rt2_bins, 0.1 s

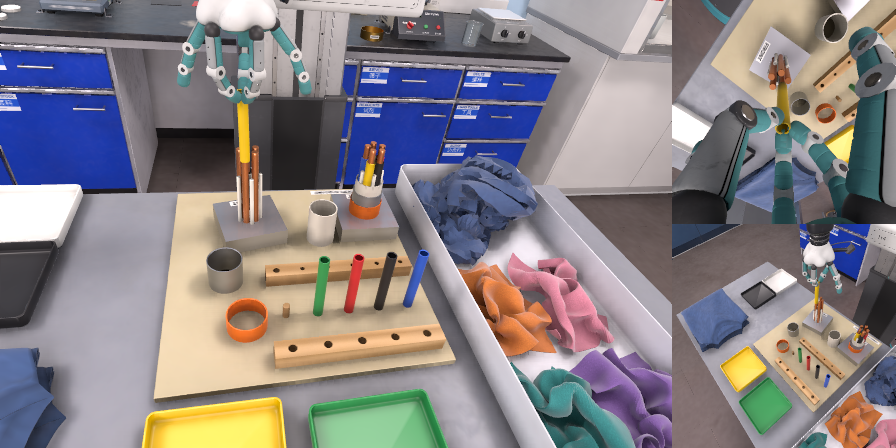R 386 -136 290, 1 3 -100, 98 -18 1, 10, tips 0 -14 146, 89 -29 145, 7 10 146, -8 10 146, -89 -29 146. Camera 995 -156 548, -74 23 -63, 21 97 11

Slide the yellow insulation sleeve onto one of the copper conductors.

0 128 128 125 128 128 128 255 128 128 128 128 128 128 128 128 128 128 128 128 128 128 128
